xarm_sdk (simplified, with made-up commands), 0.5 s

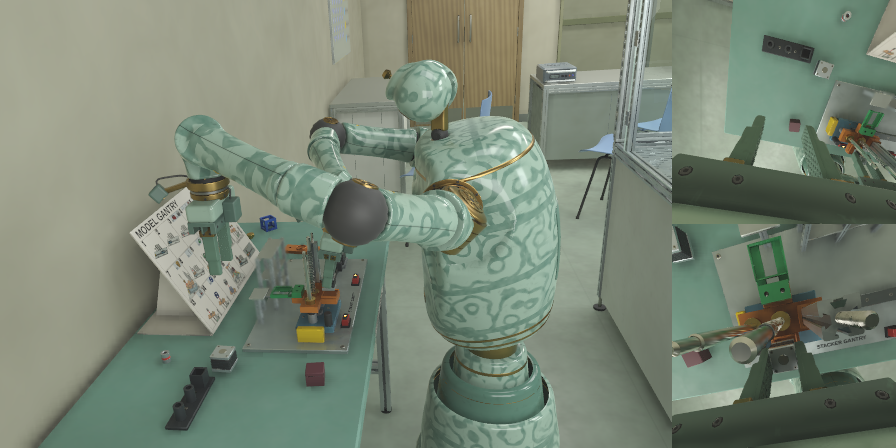R 371 125 125, 21 0 -98, 0 -100 0, 27. L 503 386 297, 1 0 -100, 0 -100 0, 46. Base. Camera 142 1220 704, 17 -91 -37, -99 -15 -8
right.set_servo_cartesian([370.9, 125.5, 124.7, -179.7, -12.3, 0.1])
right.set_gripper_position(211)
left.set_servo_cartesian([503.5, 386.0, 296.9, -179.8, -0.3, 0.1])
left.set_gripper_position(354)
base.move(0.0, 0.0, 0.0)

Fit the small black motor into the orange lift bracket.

right.set_servo_cartesian([371.0, 123.4, 111.6, -179.8, -12.3, -0.9])
right.set_gripper_position(144)
left.set_servo_cartesian([503.4, 385.9, 297.0, -179.8, -0.3, 0.1])
base.move(-0.1, -0.1, 0.0)
